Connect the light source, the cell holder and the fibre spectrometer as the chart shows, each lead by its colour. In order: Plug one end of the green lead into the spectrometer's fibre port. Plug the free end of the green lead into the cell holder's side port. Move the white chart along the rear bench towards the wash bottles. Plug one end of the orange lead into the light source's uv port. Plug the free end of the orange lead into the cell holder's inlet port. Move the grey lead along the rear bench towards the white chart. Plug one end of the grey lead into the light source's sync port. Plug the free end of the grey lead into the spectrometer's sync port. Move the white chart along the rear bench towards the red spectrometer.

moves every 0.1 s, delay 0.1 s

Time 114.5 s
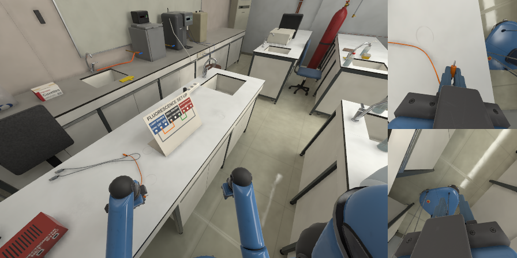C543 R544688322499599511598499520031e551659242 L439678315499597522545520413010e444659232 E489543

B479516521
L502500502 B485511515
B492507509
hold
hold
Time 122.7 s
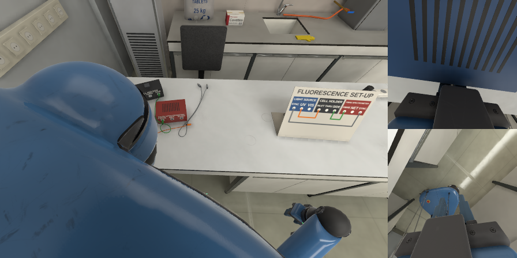C558 R603683251508599508575499433031e542653197 L390690360501600499600499495011e442645302 E542558

L500501500500500500520
hold
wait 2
L499500500
hold
L500499500
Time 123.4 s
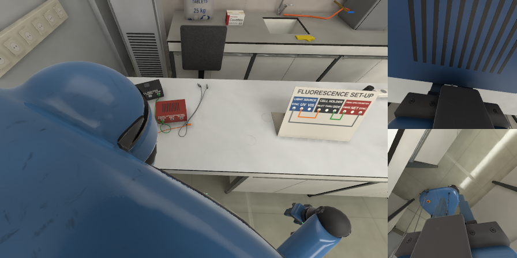C558 R603683251508599508575499433031e542653197 L390690360501600499600499495031e442645302 E542558

L500497500
L500493500501500501500
L500488498
L500483496501501500500
L502476497504502503500
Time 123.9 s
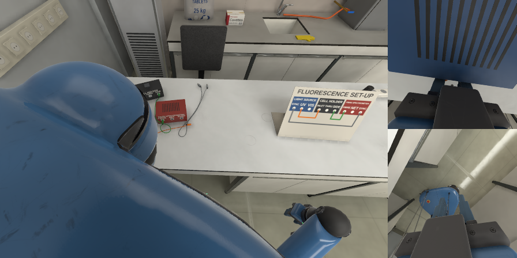C558 R603683251508599508575499433031e542653197 L390686360500600500600500494031e442645302 E542558

L506469498507503507500
L515467500509505509500
L523469503509508509503
L534477506507513508500
L544485507505517506500
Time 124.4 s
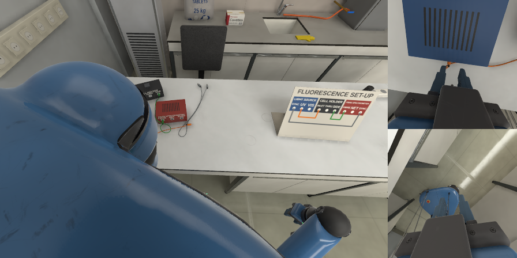C558 R603683251508599508575499433031e542653197 L398670360487598515598515485031e451649295 E542558

L552493509502519505500
L557499511500521504494
L561502513499523503500
L562503514499523502493
L562504514499523501500
